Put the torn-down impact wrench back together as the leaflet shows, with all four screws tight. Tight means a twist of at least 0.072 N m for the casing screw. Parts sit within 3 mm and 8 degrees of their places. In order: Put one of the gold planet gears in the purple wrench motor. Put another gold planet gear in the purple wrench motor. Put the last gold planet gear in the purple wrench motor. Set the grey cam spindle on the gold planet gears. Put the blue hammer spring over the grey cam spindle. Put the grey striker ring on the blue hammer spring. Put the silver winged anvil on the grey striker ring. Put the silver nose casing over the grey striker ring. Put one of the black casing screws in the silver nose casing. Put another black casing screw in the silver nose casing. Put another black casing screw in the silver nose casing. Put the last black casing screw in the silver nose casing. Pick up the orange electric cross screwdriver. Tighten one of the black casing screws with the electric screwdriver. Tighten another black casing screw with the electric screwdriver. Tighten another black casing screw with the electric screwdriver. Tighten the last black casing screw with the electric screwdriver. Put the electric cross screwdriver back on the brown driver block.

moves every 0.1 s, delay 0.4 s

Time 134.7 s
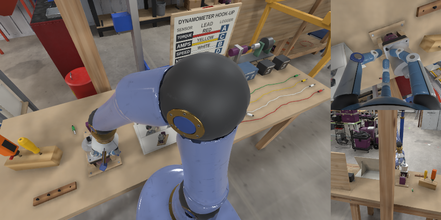C550 R443648316473595513410470532021t500482647i516509647m484509647e511532281

R473516457500487492500
R456518468500485491500
R445519480499484491500
R440519488498484491500
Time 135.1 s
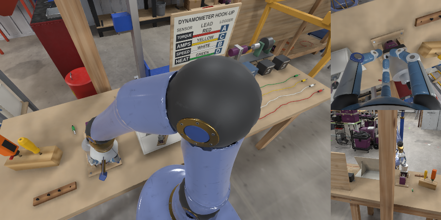C550 R444649307475596512408472528021t500482647i516510647m484509647e512532278

R438518491498485492500
R438518491498486493500
R443517492498488495500
R450516494498491497500
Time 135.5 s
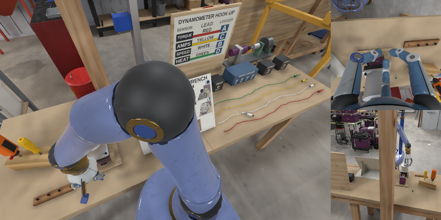C550 R429656293485599508402485509021t500482647i516510647m484509647e494537283

R463515497499494498500
R475514498
R488509499500498501500
R496503501500499501500
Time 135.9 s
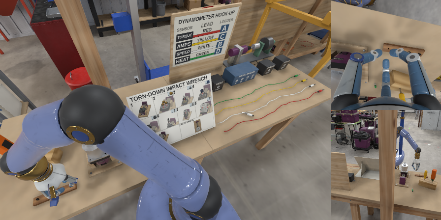C550 R405663289496600503401497489021t500482647i516510647m484509647e470553289

hold
hold
R501502500i499499499m501499499
R501505500t500502500
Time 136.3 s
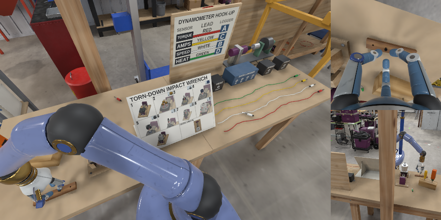C550 R393669288499600502401499483021t500482647i516510647m484509647e460563290

R501507501m501499500
R500508501t500501500
R500512501
R499514501
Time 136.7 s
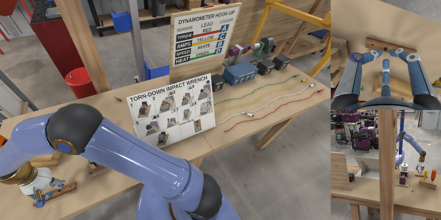C550 R393669288498600502402499483020t500482647i516509647m485509647e460563290

R499511500
R500506499
hold
R500501500
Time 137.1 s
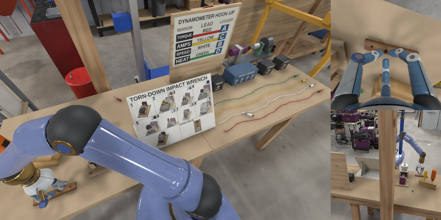C550 R393673288498600502402499483018t500483647i515509646m485509647e458565290

hold
hold
hold
hold
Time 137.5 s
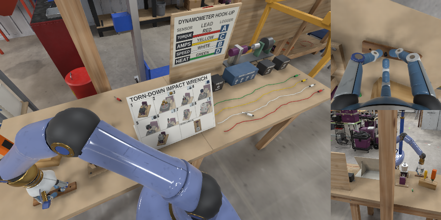C550 R393676288499600502402499483018t500483647i515509646m486509647e457566291

hold
R500501500
Rt500503500i498499501m503498500
Rt500505500i496498501m505497500
Rt500505500i496498500
Rt500505500i495497500m505497500
Rt500505500i495497500m505497500
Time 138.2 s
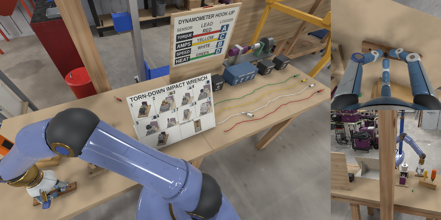C550 R393677288498600502402499483018t500483647i515509646m486508647e457567291

Rt500505500i495497500m505497500
R501500500t500502499i496498498m504498498
R501501500t500504497i493496495m507496495
hold
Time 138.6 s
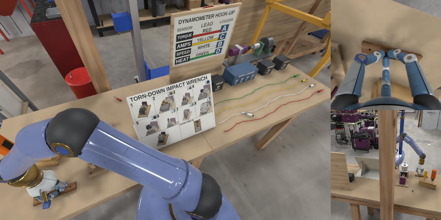C550 R393677288498600502402499483007t500489647i511506647m491506647e457567291

Rt500505497
Rm505497497
hold
R500501500
